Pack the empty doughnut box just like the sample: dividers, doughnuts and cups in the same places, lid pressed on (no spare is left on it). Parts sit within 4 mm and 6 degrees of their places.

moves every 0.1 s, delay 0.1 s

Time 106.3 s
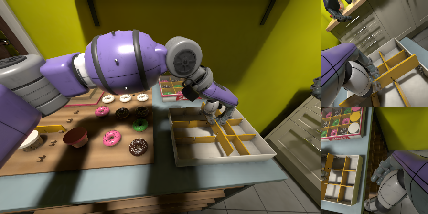C541 R602534305435561454498559581039t515520624i521574625m504574625r488575622e621525242 L538561305511599500401511496000t515459623i523445625m506446624r489457555e436525294

L500497499499500500500
L500497499498500500500
L500498499498500500500
L500499499498500500500
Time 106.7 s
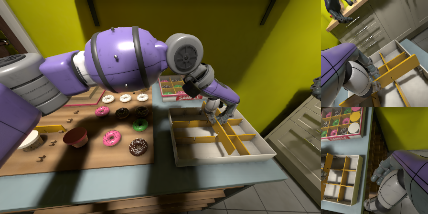C541 R602534305435561454498559581039t515520624i521574625m504574625r488575622e621525242 L538559305511599498401511495000t515459623i523445625m506446624r489457555e437524294

hold
hold
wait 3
L500501500500501499500
L500502500
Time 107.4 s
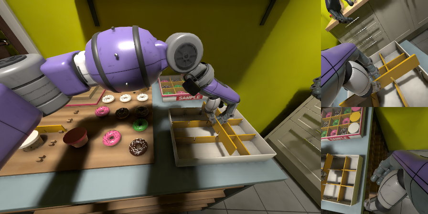C541 R602534305435561454498559581039t515520624i521574625m504574625r488575622e621525242 L538559305511599497401511495000t515459623i523445625m506446624r489457555e437525294

L500502500
L500502500t501489496m499507496
L500501501
L500501502500501500500
